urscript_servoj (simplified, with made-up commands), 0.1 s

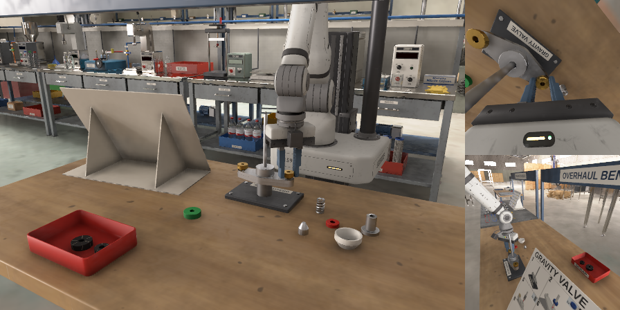R joints -11 17 127 0 36 148, 456 79 85, 0 0 -100, -69 73 0, 26. Torso joints 505. Base. Camera 1275 421 420, -81 -50 -31, -52 85 -1
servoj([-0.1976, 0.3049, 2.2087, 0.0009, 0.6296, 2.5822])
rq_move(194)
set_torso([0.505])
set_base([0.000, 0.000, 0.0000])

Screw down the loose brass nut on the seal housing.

servoj([-0.1975, 0.3020, 2.2070, 0.0011, 0.6344, 2.6266])
rq_move(255)
set_base([0.000, 0.000, -0.0003])
